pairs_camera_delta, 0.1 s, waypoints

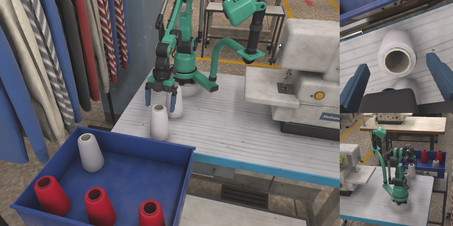R -32 -26 803, -7 88 46, -92 -23 31, 76. Camera 610, -1 -79 -62

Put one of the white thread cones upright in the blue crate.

position x=-3 y=+28 z=+14 rotation rx=+0.0 ry=+0.4 rz=+0.2
